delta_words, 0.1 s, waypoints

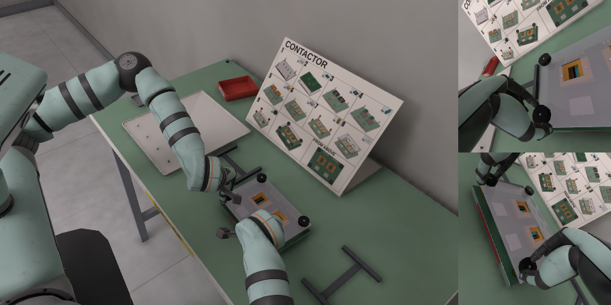R 89 729 440, 0 100 0, 48 0 88, 6, tips 13 26 104, 13 53 105, 5 38 52. L -5 729 582, 1 100 0, -37 0 -93, 18, tips 12 -18 105, 12 -61 106, 5 -37 62. Base. Camera 1647, 0 70 71, 100 0 0

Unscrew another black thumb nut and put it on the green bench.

R down 1 tipaway 0 close 6t501511497i502486495m500500501 L left 1 up 1 cw 27 close 1t500501500i500501500m500500500 B500499500
